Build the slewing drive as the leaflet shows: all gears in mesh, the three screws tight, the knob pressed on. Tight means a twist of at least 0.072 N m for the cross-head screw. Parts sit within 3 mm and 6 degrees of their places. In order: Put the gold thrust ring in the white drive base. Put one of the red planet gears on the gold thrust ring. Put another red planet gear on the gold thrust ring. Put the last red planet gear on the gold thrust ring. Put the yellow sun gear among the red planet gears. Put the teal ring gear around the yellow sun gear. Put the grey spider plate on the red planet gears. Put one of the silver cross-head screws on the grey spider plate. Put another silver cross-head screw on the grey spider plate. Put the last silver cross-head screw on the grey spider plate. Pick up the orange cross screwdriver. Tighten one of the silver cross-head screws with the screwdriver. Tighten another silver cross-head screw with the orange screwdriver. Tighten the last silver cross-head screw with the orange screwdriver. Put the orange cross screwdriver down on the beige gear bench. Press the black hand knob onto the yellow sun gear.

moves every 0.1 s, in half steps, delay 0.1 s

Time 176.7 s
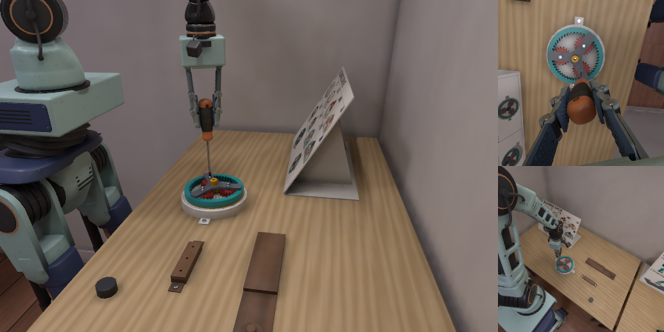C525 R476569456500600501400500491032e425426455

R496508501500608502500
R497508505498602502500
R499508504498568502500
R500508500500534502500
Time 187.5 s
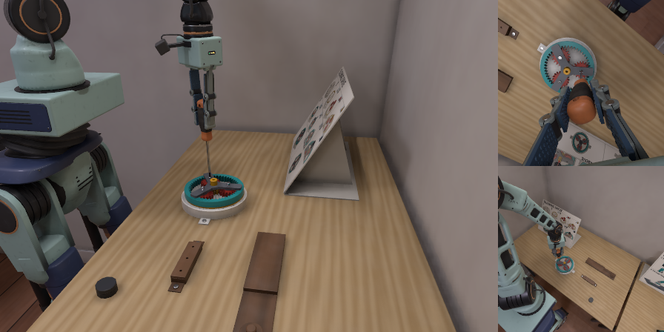C525 R474569455501600501442500582032e423426463

R499510506498598502500e503510538
R499510506498600502500
R498510502500598502500
R499510504500600500500e505512538
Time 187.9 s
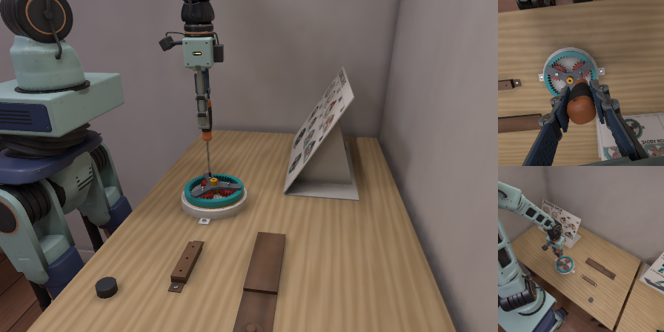C525 R474569456501600500510500599032e423428469

R499510504500600500500
R501510504500598502500
R503510504500600502500e505522548
R503510504500602502500
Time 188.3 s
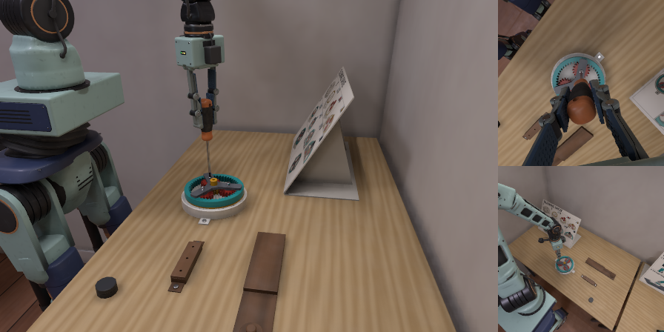C525 R473569457501600500574499568032e422429476

R501510506498594500500
R500510502500564500500
R498510500500534500500
R500510500500516502500
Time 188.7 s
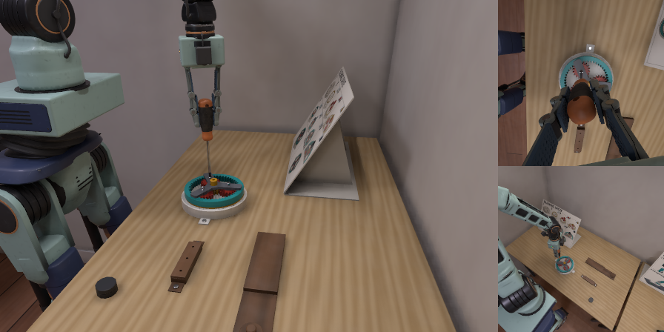C525 R473569458501600500598500520032e421433484

hold
hold
hold
R498504500500504500500
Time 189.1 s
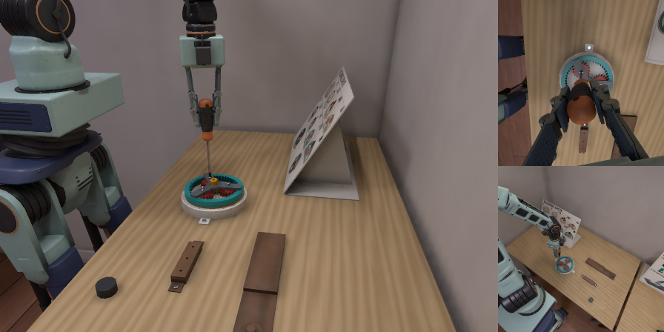C525 R474569458500600500599500517032e422433485

R498498500
R498490500
R500484500500496502500
R500480498500458502500e493486483
